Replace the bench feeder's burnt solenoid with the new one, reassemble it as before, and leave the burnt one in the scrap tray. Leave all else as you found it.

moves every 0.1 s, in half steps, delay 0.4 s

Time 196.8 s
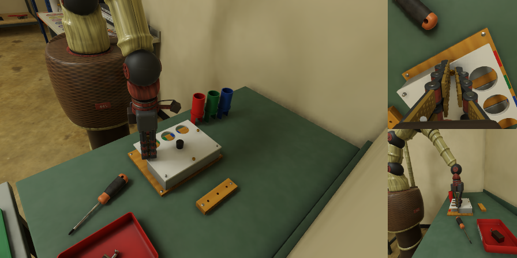C540 R478623367500600500487500599008e441470420

R497494501500516500500
R496494502500454500500
R496494502500406500500
R497496501500386500500
R497494501500382500500
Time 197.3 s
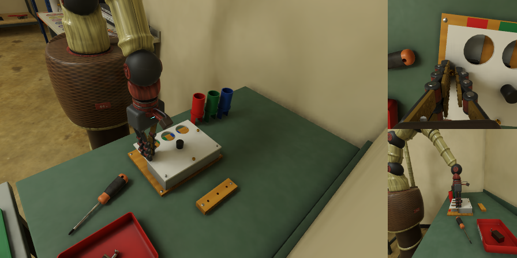C540 R478623367500600500566500575008e442470420

R497496501500382500500
R497496501500382500500
R494496501502382501500
R496496500503382499500
R497498501501382498500
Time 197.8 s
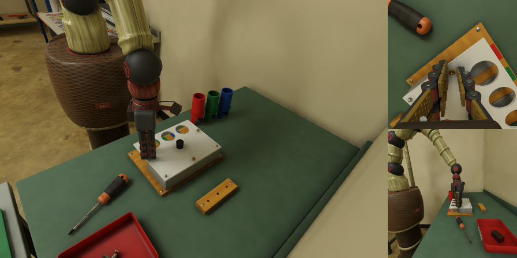C540 R478622367500600499480501598015e441470420

R497498501500382500500
R497496501500382500500
R498496499501384498500
R498496499501384498500
R497496501500382500500
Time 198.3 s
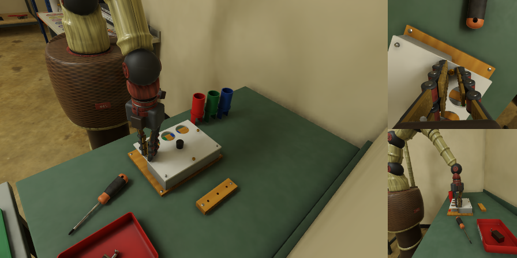C540 R477622367500600500403500525015e441470420

R497496501500382500500
R499498502500382500500
R500498500500382500500
R499496502501382498500
R499496502501382498500
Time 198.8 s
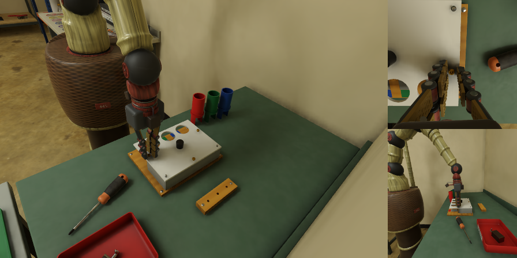C540 R477622366500600500435500424015e441470419

R497496501500384500500
R499496502500384500500
R499496502501382498500
R498498503501382498500
R496498502500382500500
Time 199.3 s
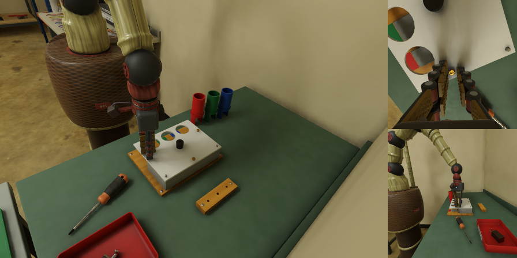C540 R478622366500600500540500408015e441470419

R496498502500382500500
R498498503501392498492
R499498502501432498500
R497498501498474499500
hold
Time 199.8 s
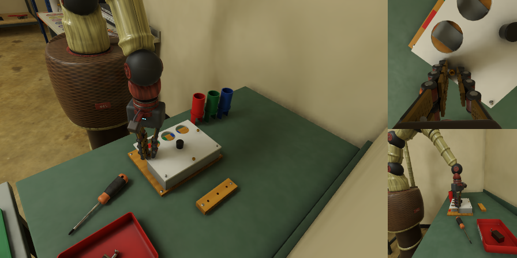C540 R478622367499600500600501496015e442470419

hold
hold
hold
hold
hold
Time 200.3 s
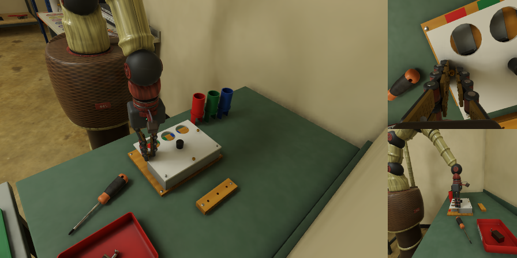C540 R478623367500600500593500537009e442470420

R497498501500550500500
R497498501500600500500
R497498501500616500500
R497498501500616500500
R497498501500618500500
R497498501500618500500
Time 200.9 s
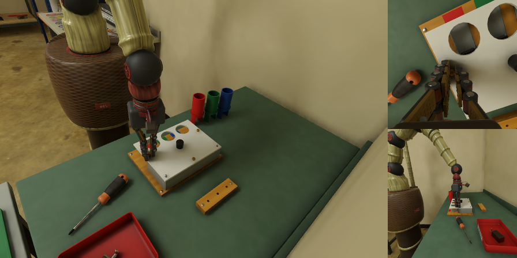C540 R478623367500600500597500523008e442470419

R497498501500618500500
R497498501500618500500
R496498502500618500500
R496498502499618502500
R496498502499618502500
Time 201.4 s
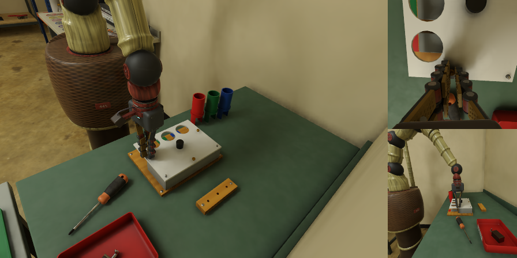C540 R478623366500600500564500423007e442470419

R496498502500618500500
R496498502500618500500
R496498502500618500500
R496498502500618500500
R496498502500618500500
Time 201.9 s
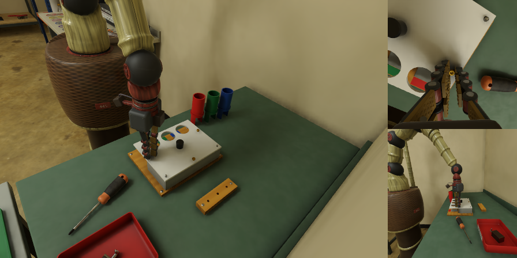C540 R478623366500600500458500409007e442470419

R496498502500618500500
R498498503500618500500
R498498503499618502500
R498498503499618502500
R499498502498618499500
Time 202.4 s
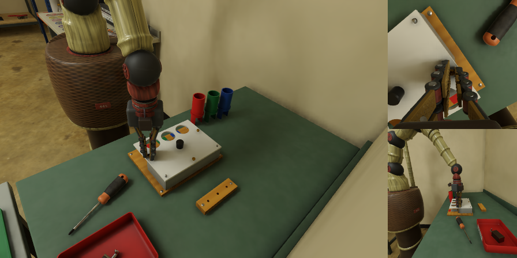C540 R477623367500600500400500498007e441470419

R499498502498618499500
R499498502500618500500
R499498502500618500500
R497498501500618500500
R497498501500610500508
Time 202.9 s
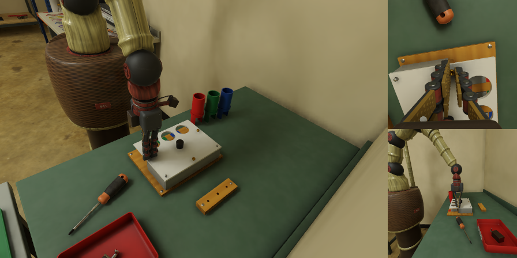C540 R478623367500600500455500589007e442470420

R497498501500568500500
R497496501500514500500
R496496502500452500500
R496494502500406500500
R497494501500386500500
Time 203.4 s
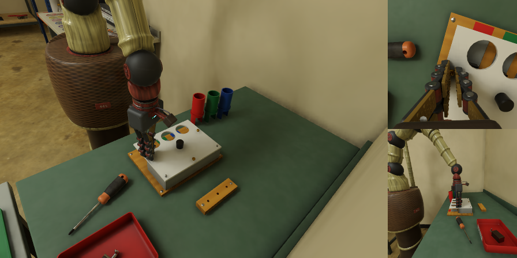C540 R478623367500600500559500581007e442470419

R497494501500382500500
R497494501501382498500
R497496501501382498500
R496496500501382498500
R496498500500382500500
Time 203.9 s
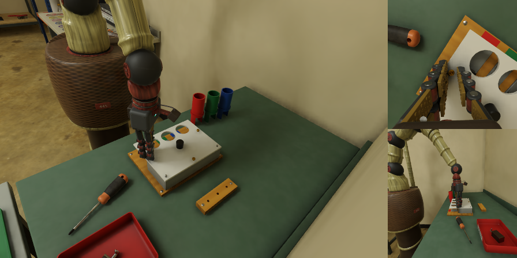C540 R478622367499600500514500599015e442470420

R497496501500382500500
R499496502501382498500
R498496499501384498500
R497498498500384500500
R497498501500382500500
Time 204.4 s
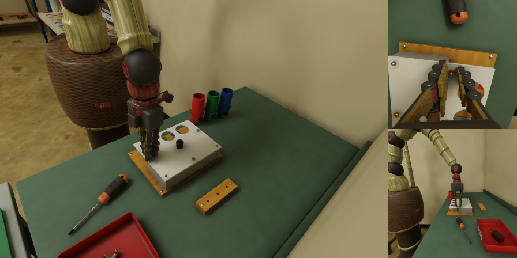C540 R477622367500600500417500555015e441470420

R499496502500382500500
R499496502501382498500
R498496499501382498500
R498496499500382500500
R499496502500382500500
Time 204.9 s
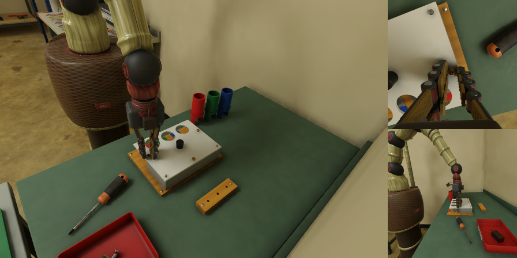C540 R477622366500600500414500450015e441470419

R498498503500382500500
R499498502500384500500
R499496502501384498500
R499496502501382498500
R496496502500382500500
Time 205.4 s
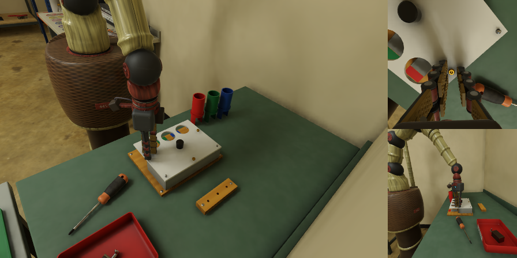C540 R478622366500600500508500400015e441470419

R496496502500382500500
R498498503501382498500
R499500502501392498492
R497500501500432500500
R497500501500474500500
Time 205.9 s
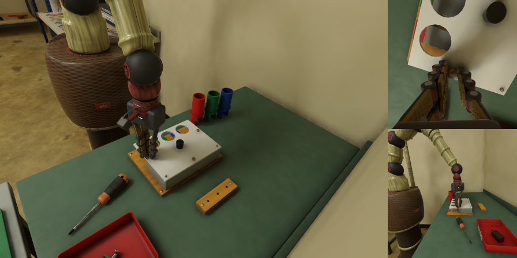C540 R478622367499600500593501463015e442470419

hold
hold
hold
hold
hold
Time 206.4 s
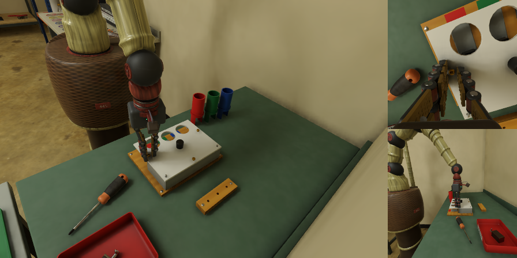C540 R478623367499600500593500537013e442470419

hold
R497498501498550499500
R497498501498600499500
R497498501500616500500
R497498501500618500500
R496498500500618500500
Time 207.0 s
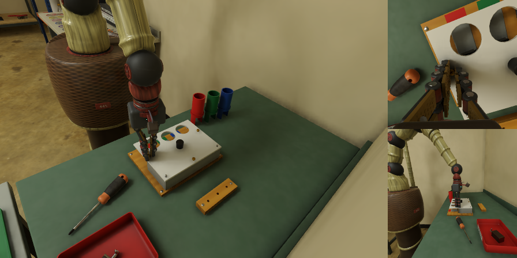C540 R478623367499600500593500537007e442470419

R496498500500618500500
R496498500500618500500
R494498501500618500500
R496498502500618500500
R496498502500618500500
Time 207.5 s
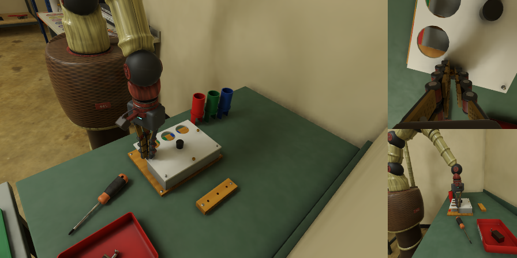C540 R478623366500600500579500439007e442470419

R496498502502618501500
R496498502502618501500
R496498502499618502500
R496498502499618502500
R496498502500618500500
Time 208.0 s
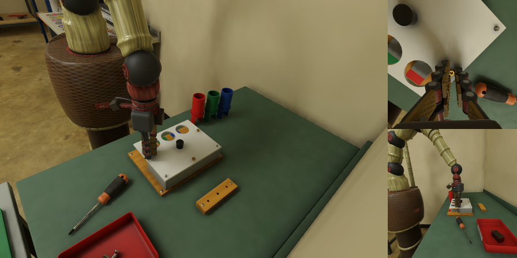C540 R478623366501600500479500402007e441470419

R498498503500618500500
R498498503500618500500
R498498503500618500500
R498498503500618500500
R498498503500618500500
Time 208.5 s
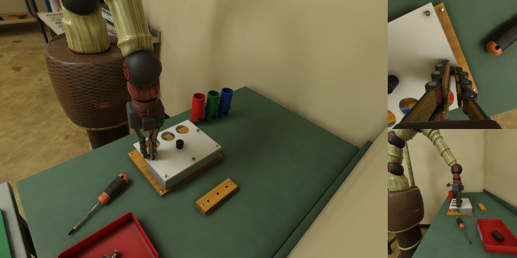C540 R477623366500600500403500476007e441470419

R499498502500618500500
R499498502499618502500
R499500502499618502500
R499500502498618499500
R497500501498618499500
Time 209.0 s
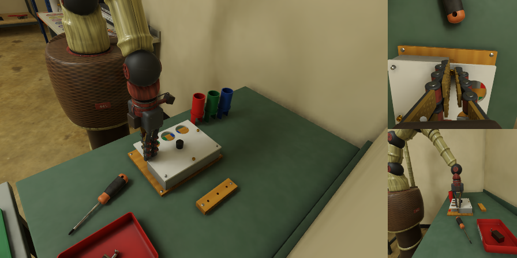C540 R477623367500600500436500577007e441470419

R497500501500610500508
R497500501500568500500
R497498501500514500500
R497498501500452500500
R496496502500404500500
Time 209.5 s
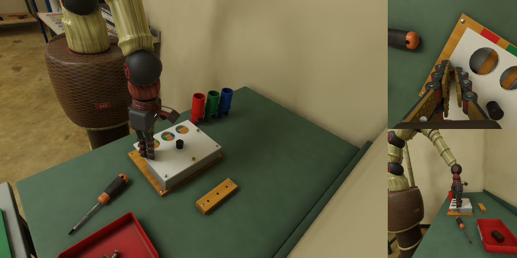C540 R478623367500600500541500591007e442470419

R496496502500384500500
R496494502500382500500
R497494501500382500500
R497494501500382500500
R496496500501382498500
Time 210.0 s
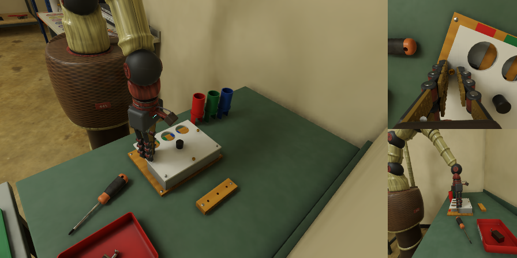C540 R478623367500600500535500594015e442470420

R496496500503382499500
R496496500500382500500
R498496499500382500500
R499496502500384500500
R498498499500384500500
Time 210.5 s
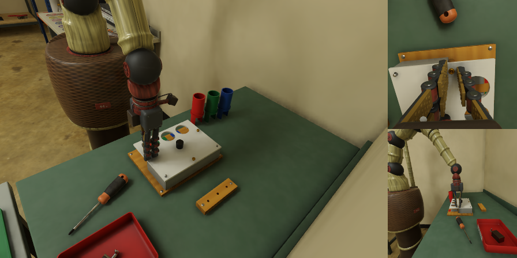C540 R478622367500600500431500572015e441469420

R498498499501382498500
R497496501501382498500
R497496501500382500500
R497496501500382500500
R500496500500382500500
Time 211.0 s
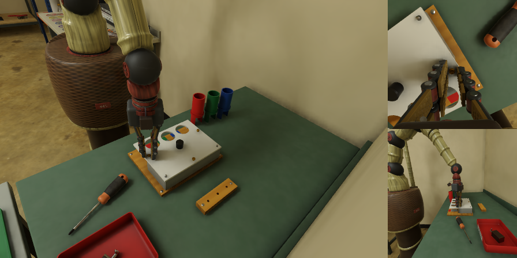C540 R477622367500600500405500470015e441470420

R500496500500382500500
R499498502500382500500
R499498502501384498500
R498496503501384498500
R497496501500382500500
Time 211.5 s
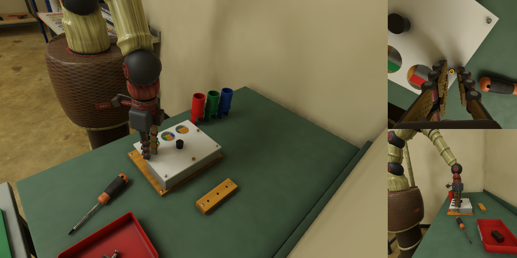C540 R478622366500600500486500401015e441470419

R498496503500382500500
R498496503501382498500
R499498502501382498500
R497500501500392500491
R496502502500432500500
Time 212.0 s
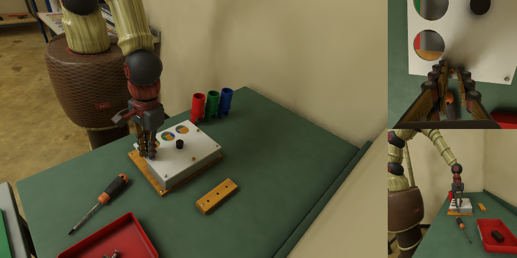C540 R478622366500600500583500444015e442470419

R496502502500474500500
hold
hold
hold
hold
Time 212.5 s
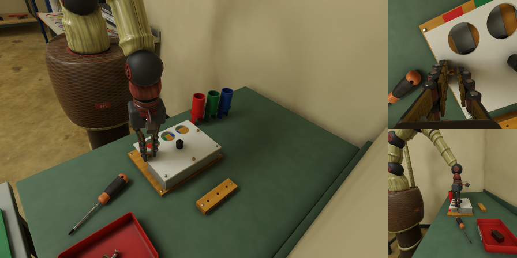C540 R478623367499600500594501535015e442470419

hold
hold
R497500501500550500500
R497500501498600499500
R497500501498618499500
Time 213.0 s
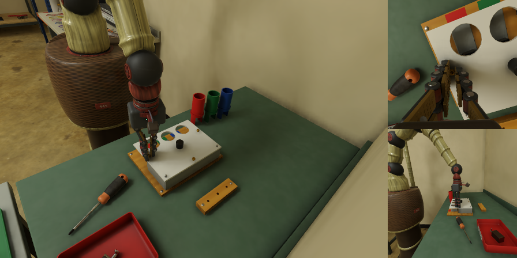C540 R478623367499600500593501538007e442470419

R497500501500620500500
R497500501500622500500
R496500500500622500500
R496500500500620500500
R496500502500620500500
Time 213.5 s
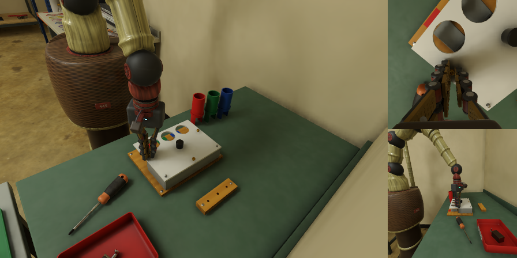C540 R478623367500600500598500481007e442470419

R496500502500620500500
R496500502500616500500
R496500502500588500500
R496500502500558500500
R496500502500544500500
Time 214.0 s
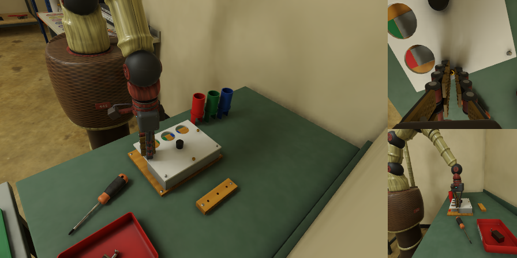C540 R478623366500600500525500403007e442470419

R496500502502540501500
R496500502502540501500
R496500502500542500500
R497496501500492500500
hold
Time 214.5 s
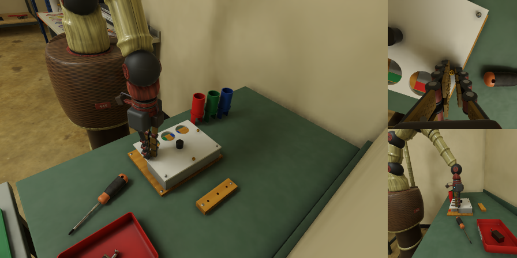C540 R478623366500600500454500411007e441470419

hold
hold
hold
R498498503500526500500
R498498506498550499500
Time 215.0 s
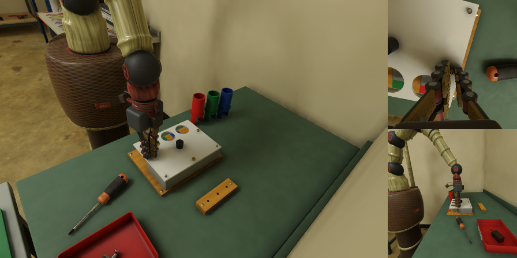C540 R478623366500600500445500417007e441470419

R498498506498552499500
R498498506500542500500
R498498506502524501500
hold
hold
R497496501500500500500
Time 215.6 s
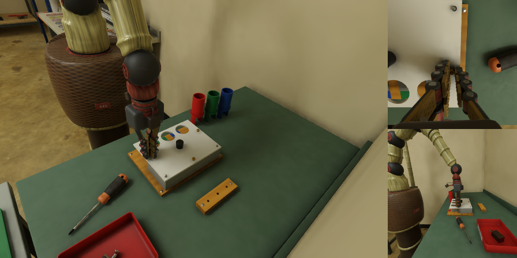C540 R477623366501600499424500435007e441470419

hold
hold
hold
hold
hold
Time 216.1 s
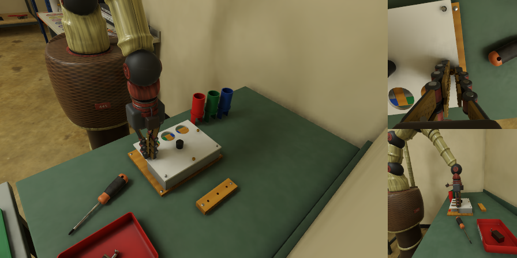C540 R477623366500600499418499443007e442470420

hold
hold
R497496501500500500508
R498498503
R498498506
hold
R498498506501500498500
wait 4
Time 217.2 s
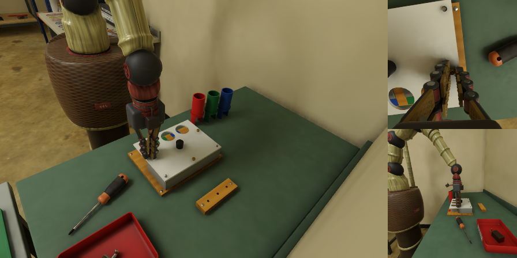C540 R478623367500600499418499443013e442470420

R496478502
R499452502500498500500
R506422499500484500500
R513408501500464500500
R527418499500440500500
R536440499502420501500
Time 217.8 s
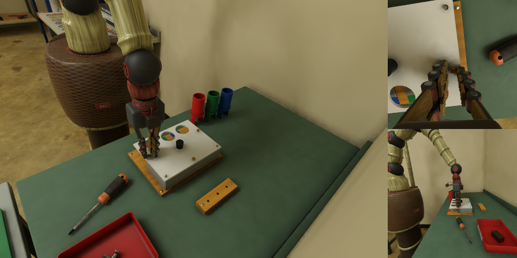C540 R477621367500600500418500443015e441469420

R543460497502410501500
R542472498500408500500
R543480499500404500500
R544486502501400498500
R543494499501398498500
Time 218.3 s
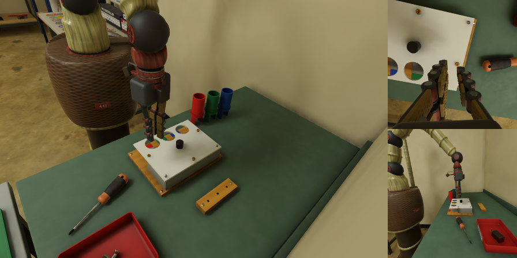C540 R483602367500600500449500414015e438460428

R544498498501398498500
R546504499500400500500
R543510499500402500500
R540518500501406498500
R539528499499410497500
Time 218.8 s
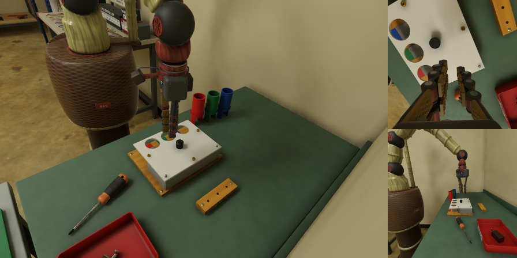C540 R496598367500600500538500408015e444461428

R535550501499416497500
R529570502501426498500
R519574500501454498500
R506566502499480497500
R498544503
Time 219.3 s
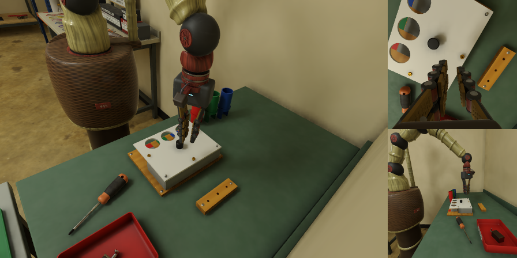C540 R509603366499600500597501474015e452468425

R495524504498500499492
R497506501
R497500501
hold
hold
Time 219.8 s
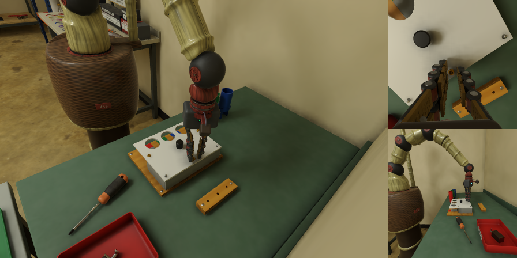C540 R514621366499600501599500512015e460479420

hold
hold
hold
R500496500499500497497
hold
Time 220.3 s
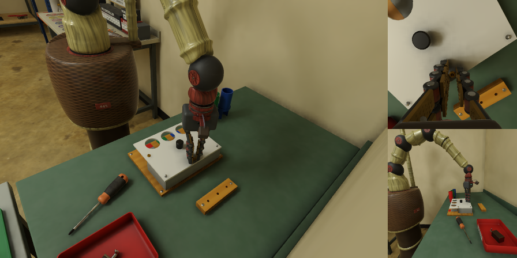C540 R513622366499600500599501512010e460480420

R500496500500500500500
hold
hold
R500496500498550499500
R500496500498600499500
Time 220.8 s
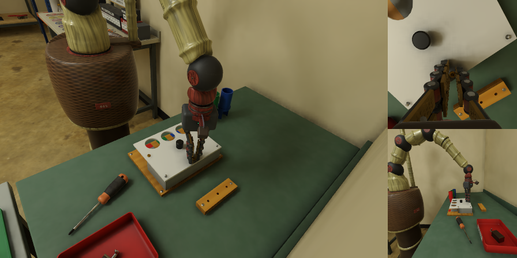C540 R513622366500600500599500512009e460480420

R498496499498618499500
R498496499498618499500
R496496500498618499500
R494496501500618500500
R494496501500618500500
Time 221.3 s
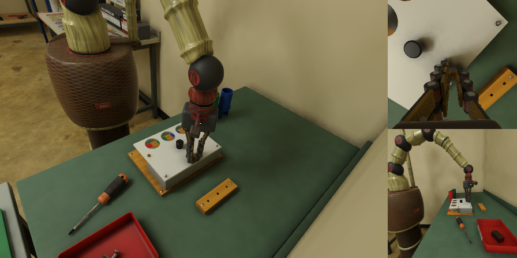C540 R513622366500600500597501475009e460480420

R492496502500618500500
R491494503500618500500
R491494506500618500500
R491494506502618501500
R490494508502618501500
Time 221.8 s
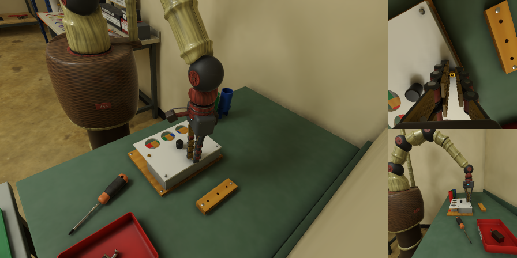C540 R514622365500600500520500402009e460480420

R492494509501618503500
R493494510502618501500
R493494510502618501500
R495494511502618501500
R495496511502618501500
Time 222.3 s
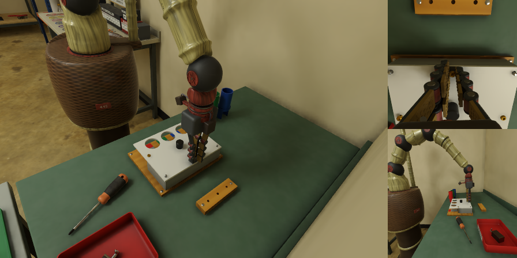C540 R514622365501600499420500440009e459479420

R497496512503618499500
R499494509503618499500
R497494508502618501500
R498494506500618500500
R498494506500618500500
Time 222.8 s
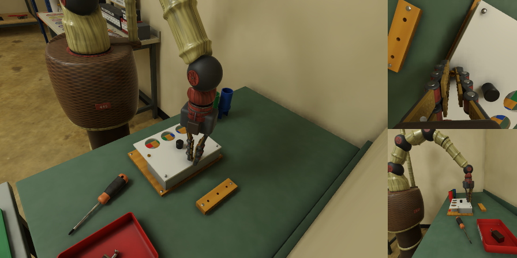C540 R513622365500600499411500546009e460479420

R498494506500618500500
R498494506500608500507
R498494506501566498500
R498494506503514499500
R497494508502452501500
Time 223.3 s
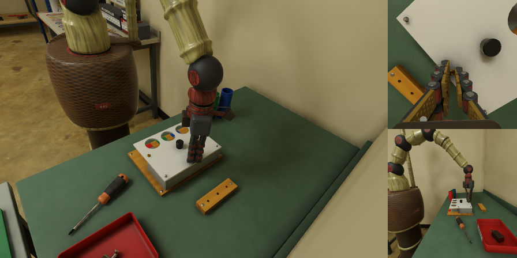C540 R513622365500600499503501600008e460480420

R496492507500404500500
R496494502501386498500
R494494501503382499500
R497494501502380501500
R497494501500380500500
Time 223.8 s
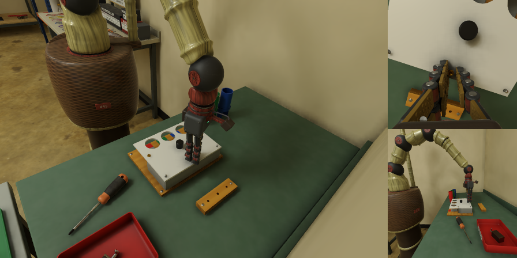C540 R514622366499600500538500592015e460480420

R499494502501382498500
R499494502501382498500
R499494502500382500500
R497496501500384500500
R496496500500384500500
